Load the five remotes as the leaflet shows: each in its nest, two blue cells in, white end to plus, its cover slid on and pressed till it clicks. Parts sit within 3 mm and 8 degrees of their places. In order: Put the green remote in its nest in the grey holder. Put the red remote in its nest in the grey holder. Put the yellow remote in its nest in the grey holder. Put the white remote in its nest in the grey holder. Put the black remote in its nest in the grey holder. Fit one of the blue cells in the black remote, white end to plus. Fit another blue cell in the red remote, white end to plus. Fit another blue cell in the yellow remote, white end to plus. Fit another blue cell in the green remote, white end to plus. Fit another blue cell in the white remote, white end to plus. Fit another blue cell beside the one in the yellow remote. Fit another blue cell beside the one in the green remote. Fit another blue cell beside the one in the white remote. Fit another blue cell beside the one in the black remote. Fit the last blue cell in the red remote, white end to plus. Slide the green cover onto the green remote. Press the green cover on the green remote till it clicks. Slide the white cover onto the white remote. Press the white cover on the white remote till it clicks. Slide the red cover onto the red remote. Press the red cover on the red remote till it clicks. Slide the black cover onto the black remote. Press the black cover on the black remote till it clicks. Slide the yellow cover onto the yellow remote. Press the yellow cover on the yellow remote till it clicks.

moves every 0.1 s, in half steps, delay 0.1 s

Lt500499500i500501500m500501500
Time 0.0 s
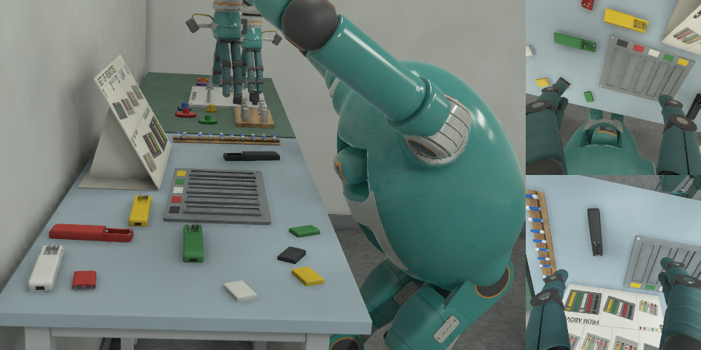C517 R493581710500600500527500404126t500425646i512574647m488574647e539557758 L482565607500600500473500596126t500575645i512426647m488426647e519527545

L497508493500496500500t500491500i500509500m500509500
L494520481500490500500t500488500i500512500m500512500
L491544463500476500500t500489500i500511500m500511500
L488566446500460500500t500492500i500511500m500511500
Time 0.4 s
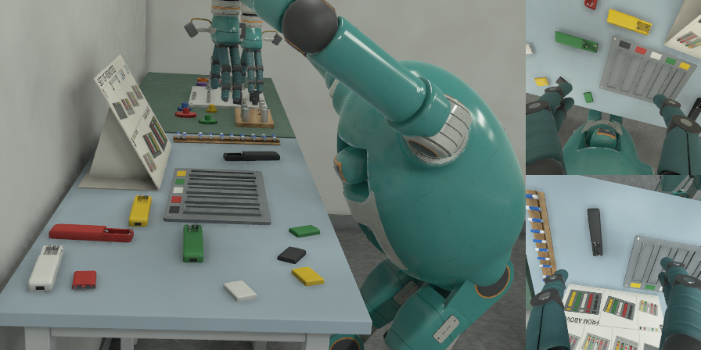C517 R493581710500600500527500404126t500425646i512574647m488574647e539557758 L480569603500600500464500593108t500563646i512438647m488438647e519529541

L485580434500446500500t500494500i500511500m500511500
L483586426500436500500t500494500i500511500m500511500
L485590422500428500500t500494500i500511500m500511500
L486588425500424500500t500493500i500511500m500511500e518528445
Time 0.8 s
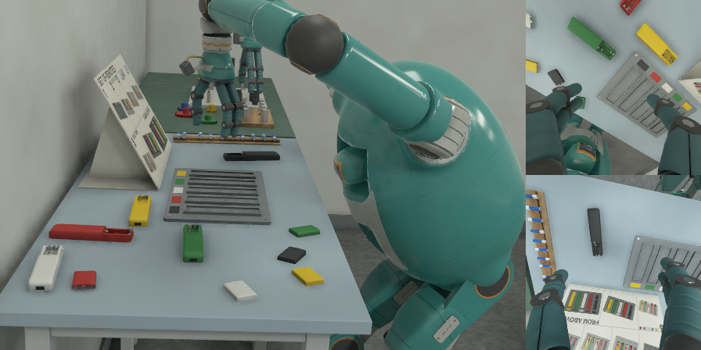C517 R493581710500600500527500404126t500425646i512574647m488574647e539557758 L477588587500600500426500567087t500556646i512451647m488451647e521536527

L485588429500424500500t500492500i500511500m500511500e518526452
L485588429500426500500t500492500i500512500m500512500e516530455
L485590429500432500500t500491500i500505500m500505500e514530461
L486586432500438500500t500491500i500505500m500505500e511534466
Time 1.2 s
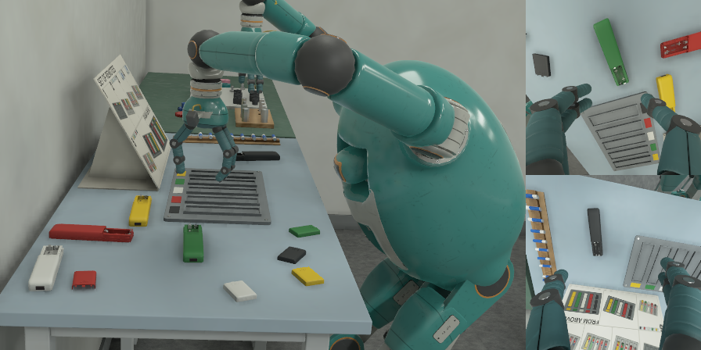C517 R493581710500600500527500404126t500425646i512574647m488574647e539557758 L474607572500600500402500519065t500546646i512464647m488464647e525542517

L488576446500452500500t500491500i500504500m500504500e508530474
L490564462500466500500i500501500m500501500e502528482
L494550477500478500500t500492498i500508498m500508498e501522488
L497536491t500496500i500502500m500502500
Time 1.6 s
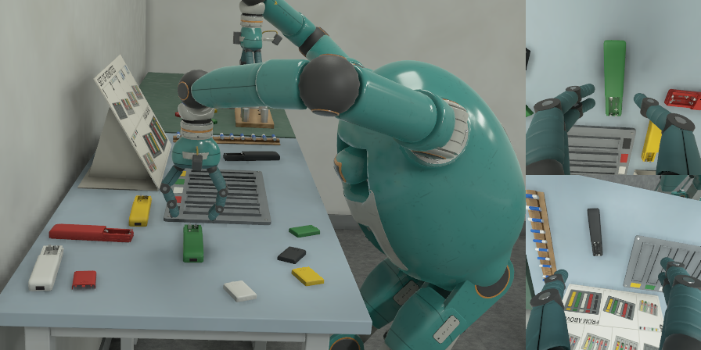C517 R493581710500600500527500404126t500425646i512574647m488574647e539557758 L472622562501600501400501490052t500536646i512467647m488467647e526549513

L500520500t500491499i500507499m500507499
Lt500499500i500498500m500498500
L500500500t500501500
hold
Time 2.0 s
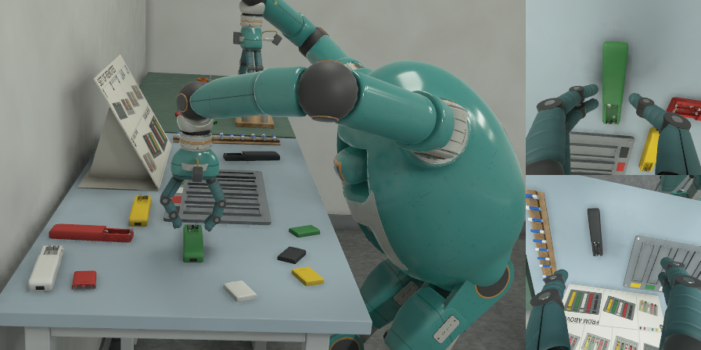C517 R493581710500600500527500404126t500425646i512574647m488574647e539557758 L472624562500600500401500490046t500532645i512469646m488469646e525550513

hold
L500512500
L500532500
L501542498499500502500
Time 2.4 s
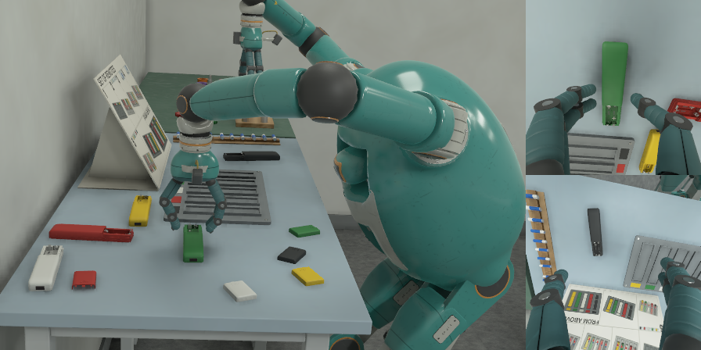C517 R493581710500600500527500404126t500425646i512574647m488574647e539557758 L472628562500600500401500490048t500533645i512468646m488468646e525551513

L501538498
L502524501
L500510500
hold
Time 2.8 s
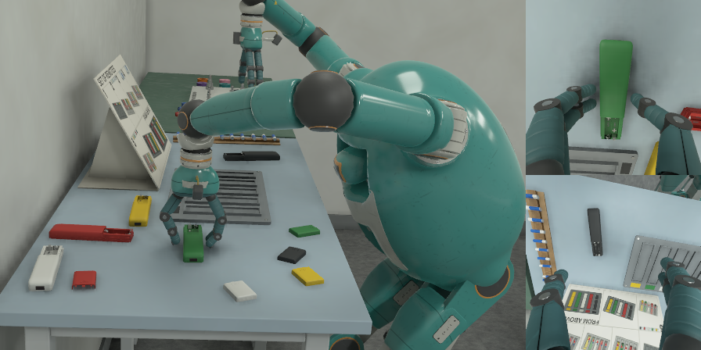C517 R493581710500600500527500404126t500425646i512574647m488574647e539557758 L472633562500600500401500490048t500533645i512468646m488468646e524554513

hold
Lt500499500
Lt500495500i500504500m500504500
hold
Lt500495500i500504500m500504500
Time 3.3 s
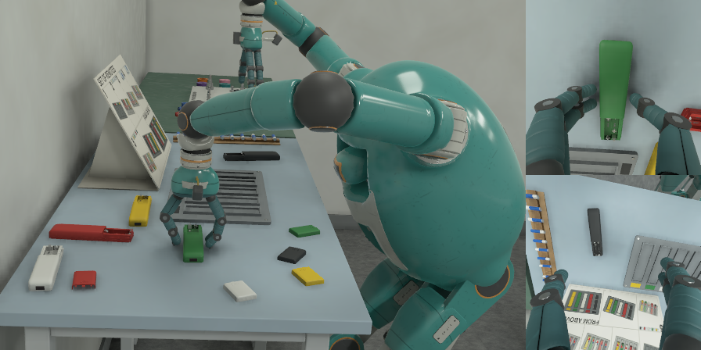C517 R493581710500600500527500404126t500425646i512574647m488574647e539557758 L472633562500600500401500490042t500530645i512470646m488470646e524554513

Lt500495500i500504500m500504500
Lt500495500i500504500m500504500
Lt500495500i500504500m500504500
Lt500497499i500501500m500501500
Lt500491497i500506499m500506499
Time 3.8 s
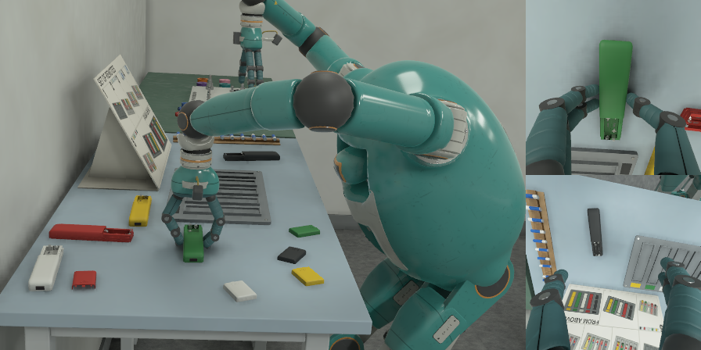C517 R493581710500600500527500404126t500425646i512574647m488574647e539557758 L472633562500600500401500490035t500526646i512474646m488473646e524554513

Lt500485495i500511497m500511497
Lt500484495i500512497m500512497
Lt500484495i500513497m500513497
hold
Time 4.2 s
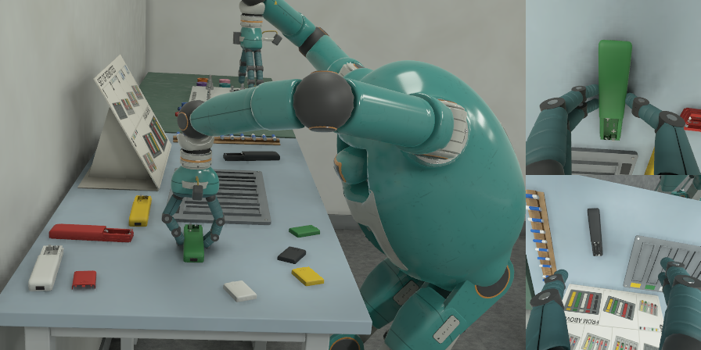C517 R493581710500600500527500404126t500425646i512574647m488574647e539557758 L472633562500600500401500490033t500524645i512474646m488474646e524554513

hold
L499480502500502500500
L498458506500506500500
L500436529500518500500
L503426560500532500500
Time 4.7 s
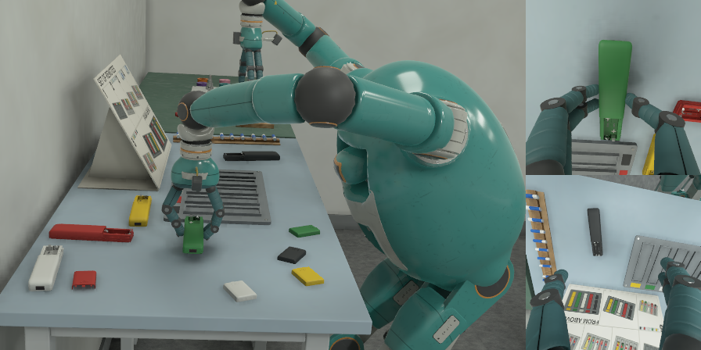C517 R493581710500600500527500404126t500425646i512574647m488574647e538557758 L472625565500600500400500496033t500524645i512474646m488474646e524550514

L505448595500544500500e467472555
L507478621499552497500e452486574
L509494629499558497500e449496582
L510498628500562500500
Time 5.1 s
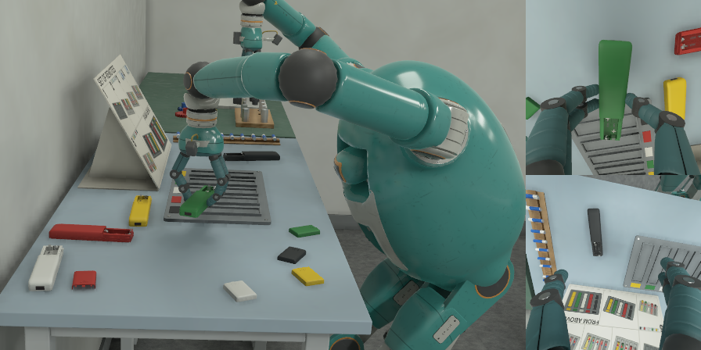C517 R493581710500600500527500404126t500425646i512574647m488574647e539557758 L473618589501600500406501533033t500524645i512474646m488474646e515547528

L508498627502564501500
L508496627500566500500
L513496627500566500500
L514496628500564500500
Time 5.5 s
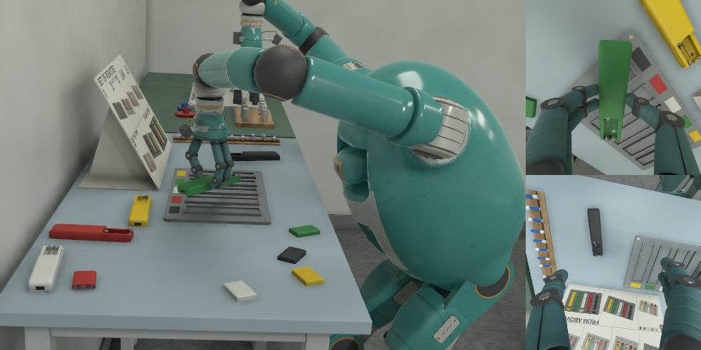C517 R493581710500600500527500404126t500425646i512574647m488574647e539557758 L475617613501600499429501570033t500524645i512474646m488474646e508548544

L514500628500562500500
L513502630503560499500
L510504628503556499500
L508506624502550501500
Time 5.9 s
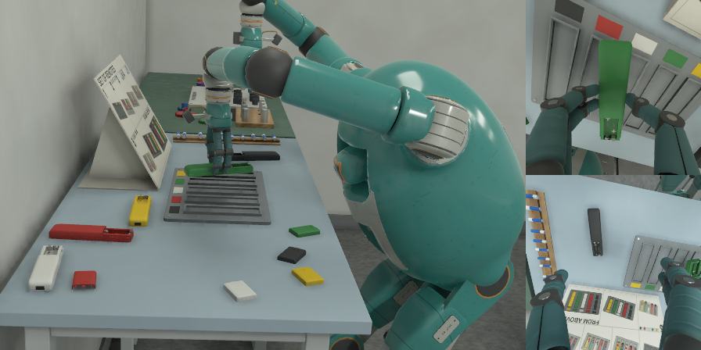C517 R493581710500600500527500404126t500425646i512574647m488574647e539557758 L478617644501600499472501596033t500524645i512474646m488474646e505553575

L506518601499538502500
L504534573501528503500
L500538536502514501500
L500532510
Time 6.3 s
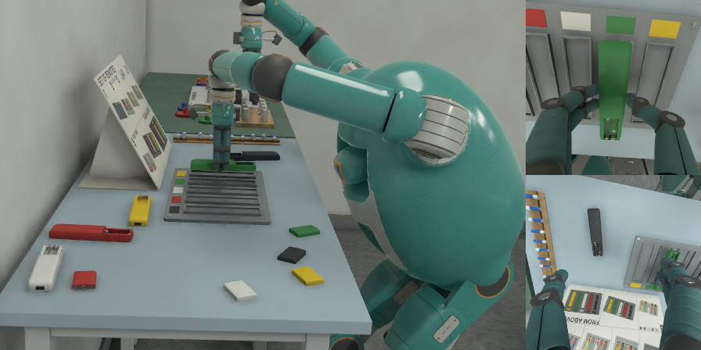C517 R493581710500600500527500404126t500425646i512574647m488574647e539557758 L479623661501600499494501600033t500524645i512474646m488474646e507558591

L500518500502500501500
hold
hold
L498506499
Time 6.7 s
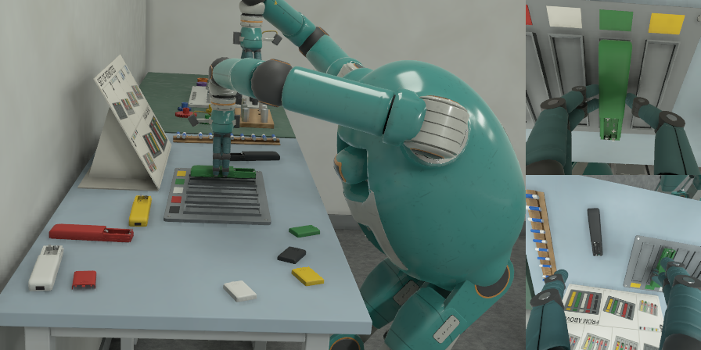C517 R493581710500600500527500404126t500425646i512574647m488574647e539557758 L479626661500600499494501600033t500524645i512474646m488474646e507561593

L498512499499500502500
L499516497
L499518497
L498514499
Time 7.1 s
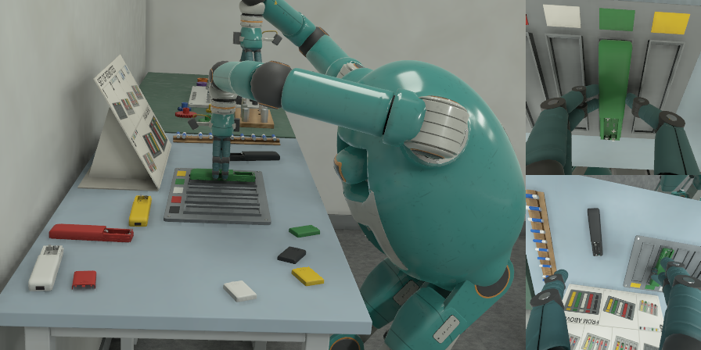C517 R493581710500600500527500404126t500425646i512574647m488574647e539557758 L479629661500600499494501600033t500524645i512474646m488474646e507562592

L500510500
hold
hold
hold
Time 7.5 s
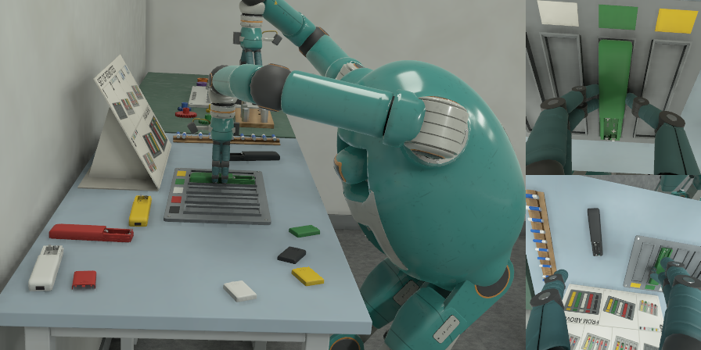C517 R493581710500600500527500404126t500425646i512574647m488574647e539557758 L479630661500600499494501600033t500524645i512474646m488474646e507563592

Lt500492498i500507498m500507498
Lt500499500i500501500m500501500
Lt500501500i500498500m500498500
Lt500502500i500497500m500497500
Lt500503500i500496500m500496500
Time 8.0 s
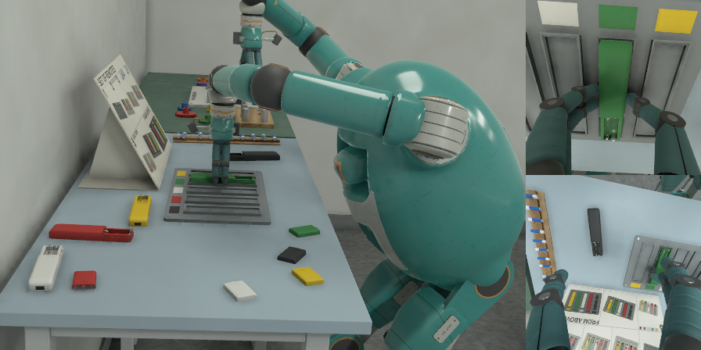C517 R493581710500600500527500404126t500425646i512574647m488574647e539557758 L479630661500600499494501600037t500526646i512472647m488472647e507563592

Lt500507500i500495500m500495500
Li500497500m500497500
Li500498500m500498500
hold
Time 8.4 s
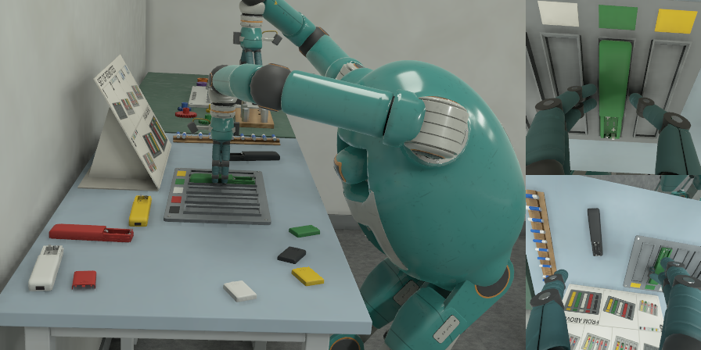C517 R493581710500600500527500404126t500425646i512574647m488574647e539557758 L479630661500600499494501600048t500533646i512468647m488468647e507563592

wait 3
L500480500
L500456500
L500434500e508458498
L503428499503500499500
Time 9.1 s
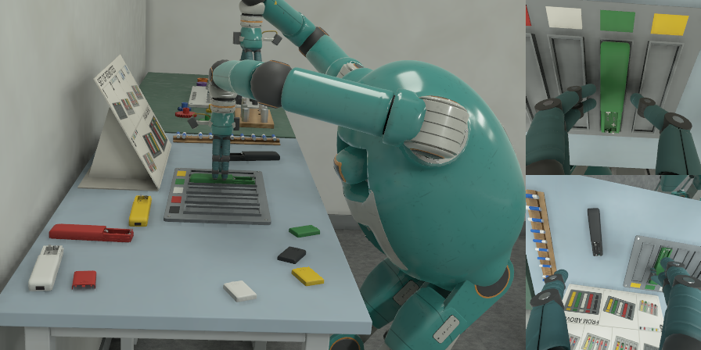C517 R493581710500600500527500404126t500425646i512574647m488574647e539557758 L479624661500600499494501600048t500533646i512468647m488468647e508558592

L503440499
L501462498
L500482500
hold
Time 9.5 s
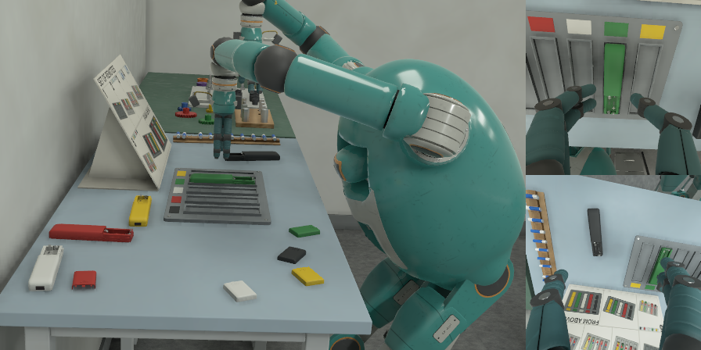C517 R493581710500600500527500404126t500425646i512574647m488574647e539557758 L479613660500600500494500600048t500533646i512468647m488468647e508553591

L500500500
hold
hold
B500500494
B500501483
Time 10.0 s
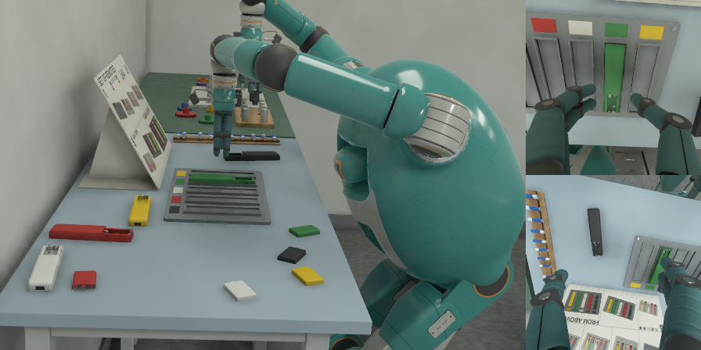C517 R493581711500600500526500404126t500425646i512574647m488574647e540557758 L479612661500600500495500600048t500533646i512468647m488468647e508553592

B500502470
B500503459
B500503449
B501503440
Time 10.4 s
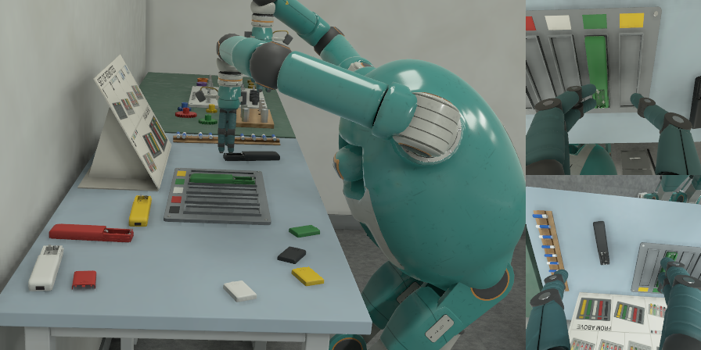C517 R504581720500600500515500401126t500425646i512574647m488574647e556557762 L484612673500600500506500600048t500533646i512468647m488468647e505553601

B501504433
B501505427
B500505424
B500504423
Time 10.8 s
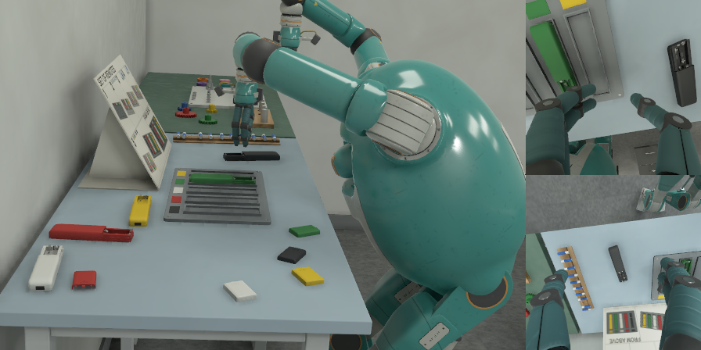C517 R526581734500600500493500400126t500425646i512574647m488574647e585557765 L497613692500600500528500596048t500533646i512468647m488468647e501553618

B501504425
B501504427
B501504432
B500504438
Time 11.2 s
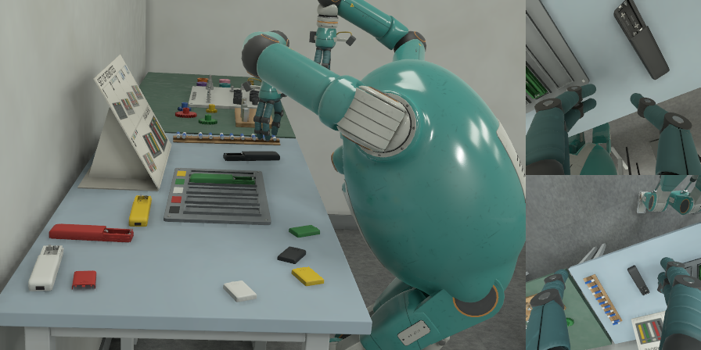C517 R551581744500600500471500404126t500425646i512574647m488574647e616557760 L513613709500600500548500588048t500533646i512468647m488468647e501553636

B500503447
B500503458
B500502468
B500501480
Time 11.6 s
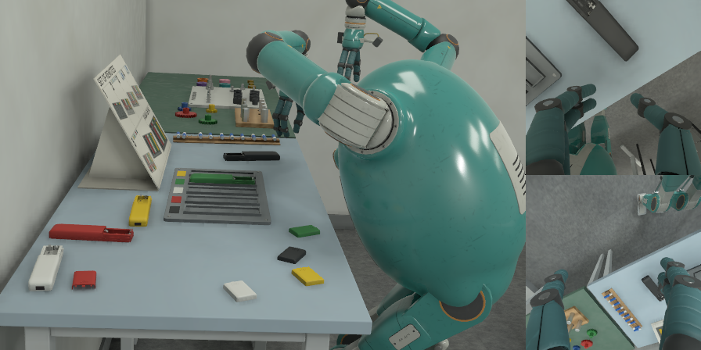C517 R568581747500600500459500409126t500425646i512574647m488574647e634557754 L525612718500600500560500580048t500533646i512468647m488468647e503553646

hold
hold
hold
L500500500
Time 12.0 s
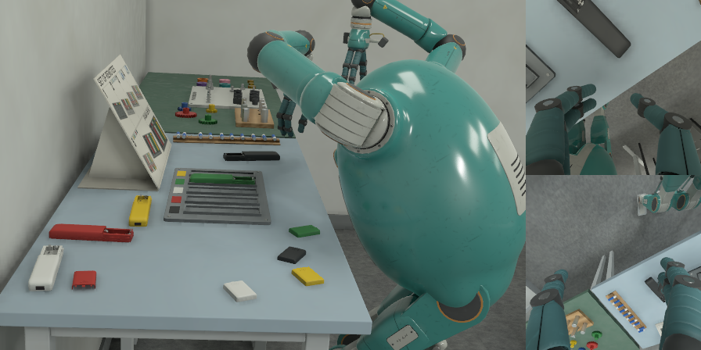C517 R569581747500600500458500409126t500425646i512574647m488574647e635557754 L526613718500600500561500580048t500533646i512468647m488468647e504553647

hold
hold
L486502481500498500500
L471502461
L451504433500494500500
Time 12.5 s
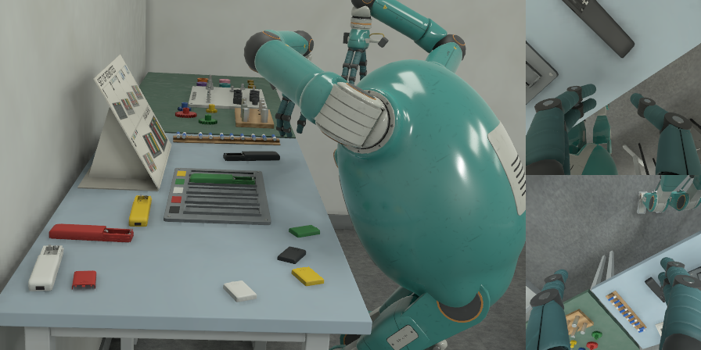C517 R569581747500600500457500409126t500425646i512574647m488574647e635557754 L523613714500600500560500580048t500533646i512468647m488468647e499552644

L435506410500492500500
L426502396500490500500
L422498391498488499500
L422500394498486499500
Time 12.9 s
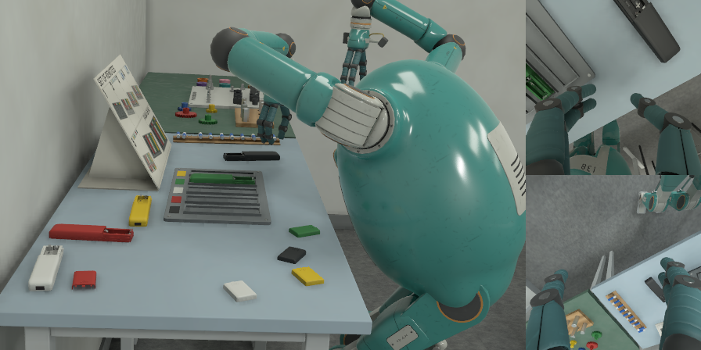C517 R569581747500600500458500409126t500425646i512574647m488574647e635557754 L508613693499600501554500584048t500533646i512468647m488468647e479549624

L423504397498486499500
L425504393498486499500e452494390
L428506393497486501500e461494384
L425504393497486501500e471496383
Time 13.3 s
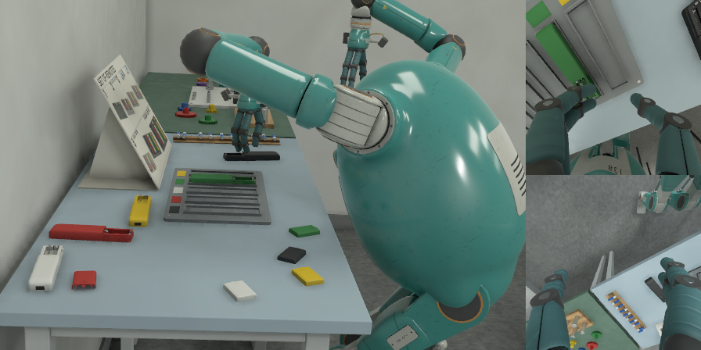C517 R569581747500600500458500409126t500425646i512574647m488574647e635557754 L492614670500600501544499590048t500533646i512468647m488468647e468549599

L426504396498486499500
L425506393498484499500
L427506394497484501500
L427506394497484501500
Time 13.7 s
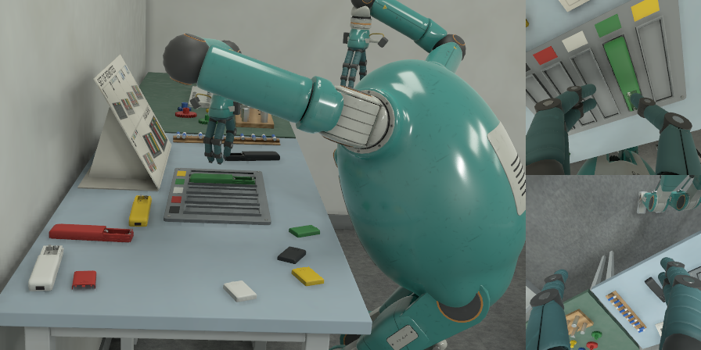C517 R569581747500600500458500409126t500425646i512574647m488574647e635557754 L476615647500600500534500594048t500533646i512468647m488468647e465550573

L428506396500484500500e518500391
L426504392500484500500
L426502392500484500500
L422502391497484501500
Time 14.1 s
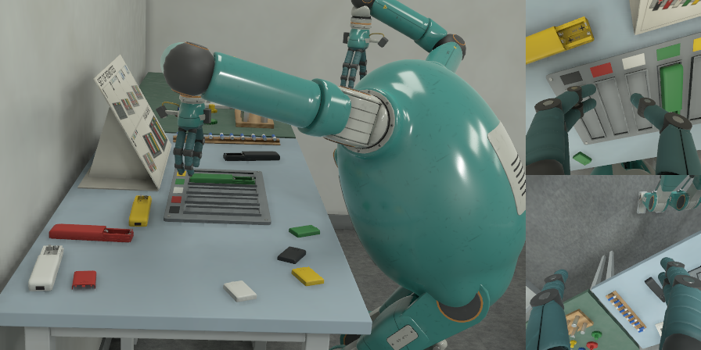C517 R569581747500600500457500409126t500425646i512574647m488574647e636556754 L460616624500600501522499598048t500533646i512468647m488468647e470551550

L421502393497486501500
L423500397500486500500
L424500398500486500500
L424502398499488502500
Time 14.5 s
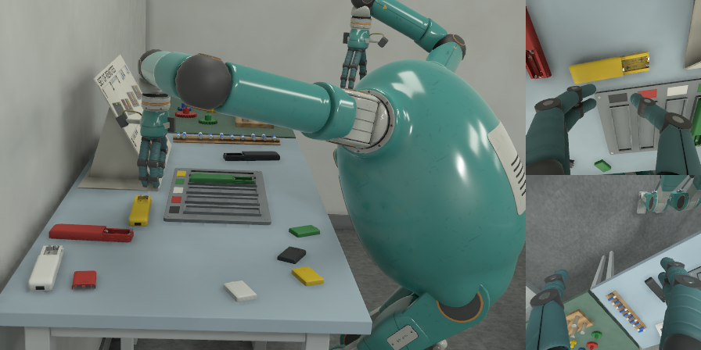C517 R569581747500600500457500409126t500425646i512574647m488574647e636556754 L443616600501600501511499599048t500533646i512468647m488468647e478553535

L424506398499488502500e524500468
L426506399499488502500e519500476
L433506403499490502500e512506482
L444514416499492502500e508504488
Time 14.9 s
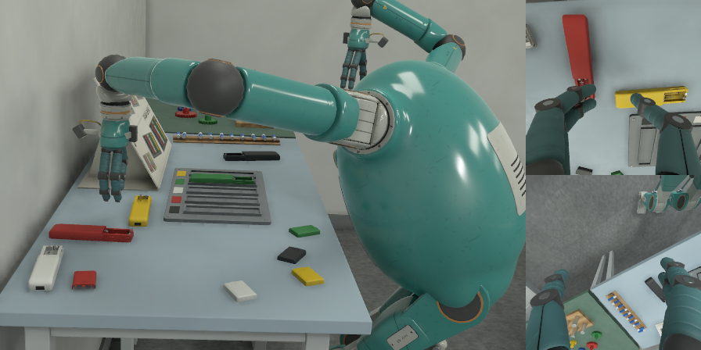C517 R569581747500600500457500409126t500425646i512574647m488574647e635557754 L427618579500600500503500600048t500533646i512468647m488468647e482554529

L456524436500494500500
L475530466500496500500
L491530489
L498518499
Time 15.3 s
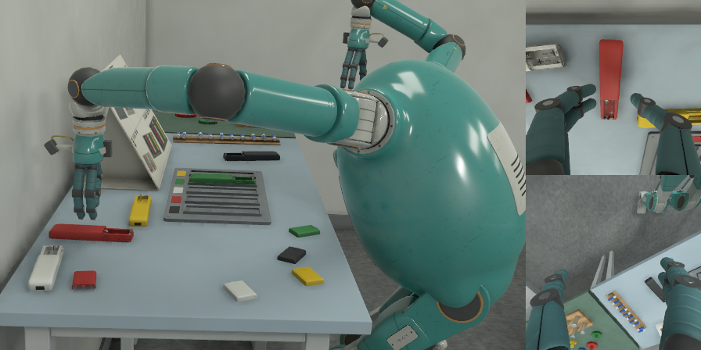C517 R569581747500600500457500409126t500425646i512574647m488574647e635557754 L421623570501600500500500600048t500533646i512468647m488468647e482555528

L502506501499500502500
L502500501
hold
L498502499
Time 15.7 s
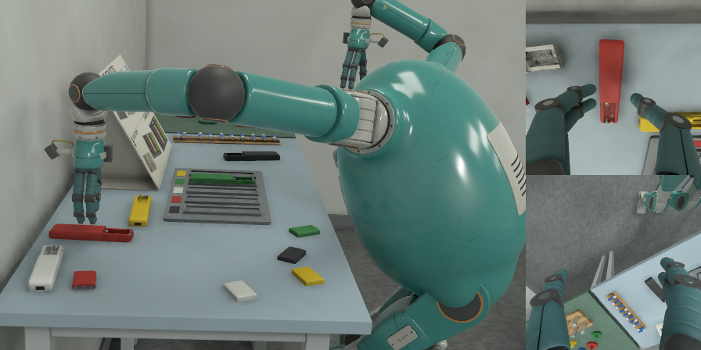C517 R569581747500600500457500409126t500425646i512574647m488574647e635557754 L421624570500600500500500600048t500533646i512468647m488468647e482556528

L496518495
L497536491
L497540493
L498532496
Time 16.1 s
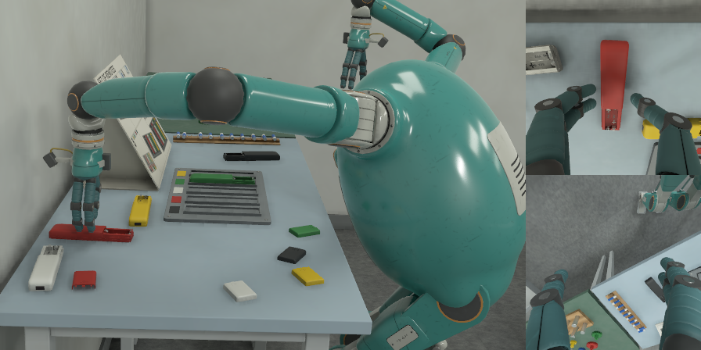C517 R569581747500600500457500409126t500425646i512574647m488574647e635557754 L420629568500600500500500600048t500533646i512468647m488468647e482557528

L498518499
L500506500
hold
hold
Lt500496500i500504500m500504500
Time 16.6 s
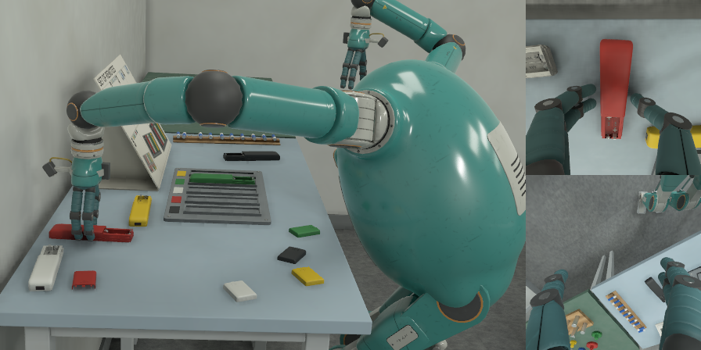C517 R569581747500600500457500409126t500425646i512574647m488574647e635557754 L420633568500600500500500600048t500533646i512468647m488468647e481558528

Lt500495500i500505500m500505500
Lt500495500i500505500m500505500
Lt500495500i500505500m500505500
Lt500495500i500505500m500505500
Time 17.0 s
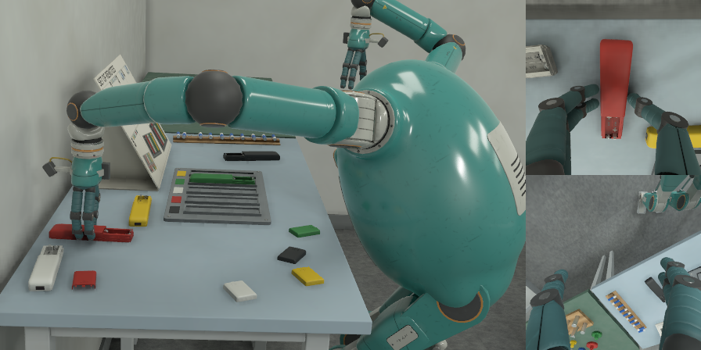C517 R569581747500600500457500409126t500425646i512574647m488574647e635557754 L420633568500600500500500600037t500528646i512473647m488473647e481558528

Lt500495500i500505500m500505500
Lt500496499i500502499m500502499
Lt500490497i500507498m500507498
Lt500484494i500511496m500511496
Lt500483494i500513496m500513496
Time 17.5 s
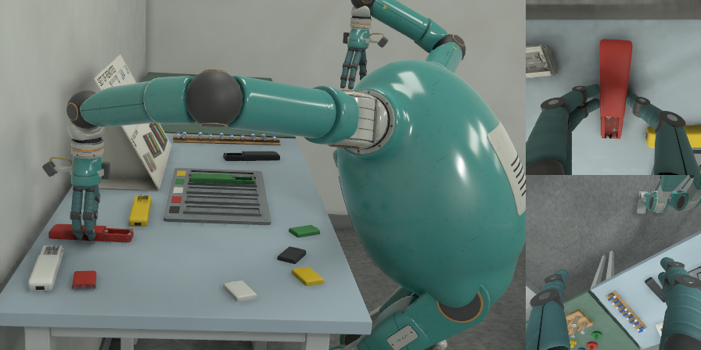C517 R569581747500600500457500409126t500425646i512574647m488574647e635557754 L420633568500600500500500600033t500525645i512475646m488475646e481558528

Li500514496m500513496
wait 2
L500478500
L502454504
L521434522500498500500
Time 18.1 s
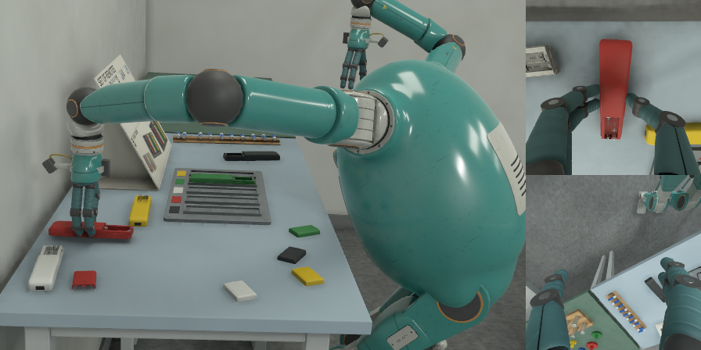C517 R569581747500600500457500409126t500425646i512574647m488574647e635557754 L420628568500600500500500600033t500525645i512475646m488475646e482557528

L546428543
L567448565500498500500
L582478582
L589496590
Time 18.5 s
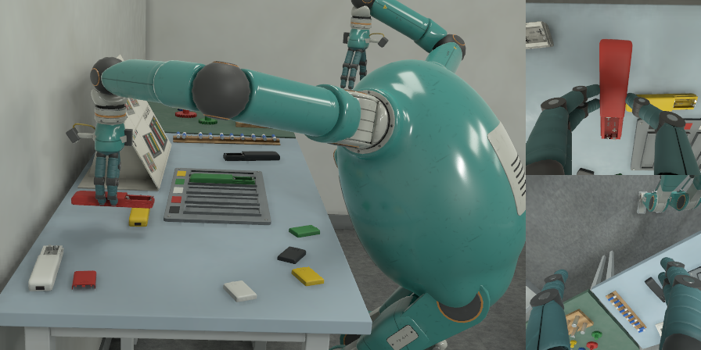C517 R569581747500600500457500409126t500425646i512574647m488574647e635557754 L433617582499600500499500600033t500525645i512475646m488475646e484554526

L592502592501498498500e488490518
L596502590501496498500e483488525
L597498588e478490533
L595500589501498498500e470494545
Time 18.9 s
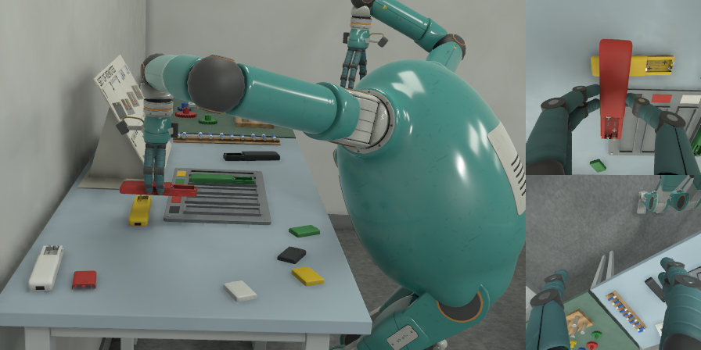C517 R569581747500600500457500409126t500425646i512574647m488574647e635556754 L454617601499600500497500600033t500525645i512475646m488475646e481552531

L593502590501498498500e463494557
L590504588e460496570
L586506583500498500500e460494580
L572520568e466498571
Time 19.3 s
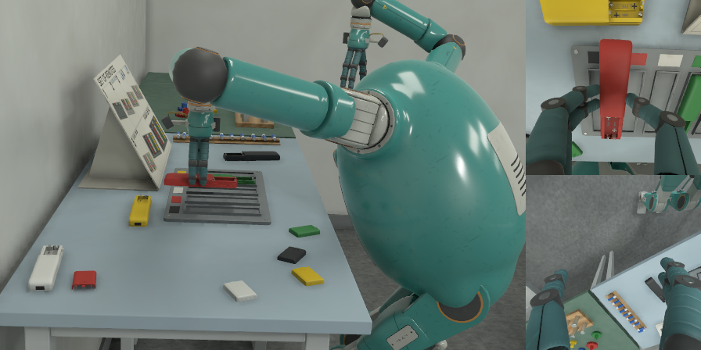C517 R569581747500600500457500409126t500425646i512574647m488574647e635557754 L474618620499600500496500600033t500525645i512475646m488475646e472551546

L554530549501498498500e475506558
L528534524e486510531
L510530507e493510510
L501518498e498510503
